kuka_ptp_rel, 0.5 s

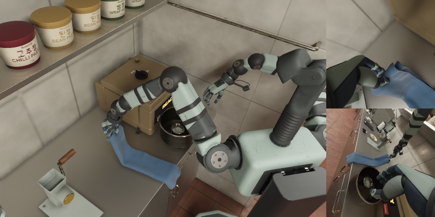R joints 111 18 91 95 50 -30 -93, 413 90 274, -2 10 -99, -17 98 10, 28, tips 13 19 105, 17 60 105, 3 59 106, -10 60 102. L joints 142 19 -49 102 -14 -15 17, 397 554 158, -13 -20 -97, -54 -80 24, 1, tips 12 -28 105, 18 -43 105, 3 -42 106, -11 -38 103. Torso joints 773. Camera -389 519 1086, 69 -17 -71, -19 -98 5

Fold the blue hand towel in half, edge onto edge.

R: GRIP(28.2)
L: PTP_REL {A1 5.21, A2 -3.42, A3 -1.68, A4 3.73, A5 -1.16, A6 -8.29, A7 -0.46}
L: GRIP(0.0)
